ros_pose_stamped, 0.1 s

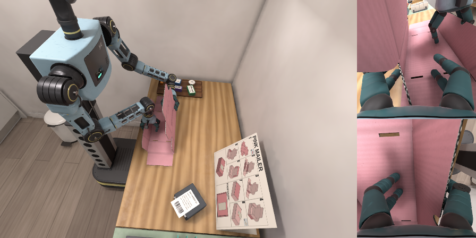R 317 -12 18, 2 0 -100, -100 0 -2, 64, tips 19 -40 131, 19 40 131, -19 40 131, -19 -38 131. L 428 136 53, 6 -93 -37, -98 3 -22, 64, tips 19 41 131, 19 -40 131, -19 -41 131, -19 40 131. Base. Camera 482 -644 950, 1 61 -79, 100 6 6
right_pose: {position: {x: 0.3168, y: -0.0123, z: 0.0177}, orientation: {x: -0.707, y: 0.707, z: -0.007, w: 0.009}}
right_gripper: {position: 0.0639}
right_thumb: {thumb_x: 0.0186, thumb_y: -0.0401, thumb_z: 0.1315}
right_index: {index_x: 0.0186, index_y: 0.0400, index_z: 0.1314}
right_middle: {middle_x: -0.0186, middle_y: 0.0400, middle_z: 0.1312}
right_ring: {ring_x: -0.0186, ring_y: -0.0384, ring_z: 0.1308}
left_pose: {position: {x: 0.4276, y: 0.1360, z: 0.0532}, orientation: {x: 0.532, y: -0.633, z: 0.452, w: 0.334}}
left_gripper: {position: 0.0644}
left_thumb: {thumb_x: 0.0188, thumb_y: 0.0410, thumb_z: 0.1310}
left_index: {index_x: 0.0186, index_y: -0.0396, index_z: 0.1312}
left_middle: {middle_x: -0.0186, middle_y: -0.0414, middle_z: 0.1308}
left_ring: {ring_x: -0.0186, ring_y: 0.0403, ring_z: 0.1310}
base: {forward: 0.0000, left: 0.0000, turn_left: 0.000}

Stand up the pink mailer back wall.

right_pose: {position: {x: 0.3166, y: -0.0147, z: 0.0096}, orientation: {x: -0.707, y: 0.708, z: -0.001, w: -0.004}}
right_gripper: {position: 0.0663}
right_thumb: {thumb_x: 0.0186, thumb_y: -0.0423, thumb_z: 0.1318}
right_index: {index_x: 0.0186, index_y: 0.0403, index_z: 0.1314}
right_middle: {middle_x: -0.0186, middle_y: 0.0407, middle_z: 0.1312}
right_ring: {ring_x: -0.0186, ring_y: -0.0484, ring_z: 0.1318}
left_pose: {position: {x: 0.4117, y: 0.1406, z: 0.0390}, orientation: {x: 0.438, y: -0.701, z: 0.490, w: 0.276}}
left_gripper: {position: 0.0527}
left_index: {index_x: 0.0186, index_y: -0.0286, index_z: 0.1302}
left_middle: {middle_x: -0.0186, middle_y: -0.0401, middle_z: 0.1308}
left_ring: {ring_x: -0.0186, ring_y: 0.0402, ring_z: 0.1310}
base: {forward: -0.0001, left: -0.0001, turn_left: 0.000}
